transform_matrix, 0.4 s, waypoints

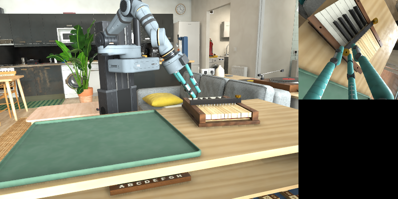R 567 -51 109, 32 43 -84, 49 68 54, 32. Base. Camera 1149 -894 303, -71 68 -21, 70 72 -4
matrix: -0.808 0.494 0.321 0.567 0.589 0.684 0.429 -0.051 -0.007 0.536 -0.844 0.109; gripper: 0.032
base: 0.000 0.000 0.000

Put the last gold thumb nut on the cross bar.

matrix: -0.809 0.494 0.319 0.567 0.588 0.685 0.430 -0.051 -0.006 0.535 -0.845 0.107; gripper: 0.025
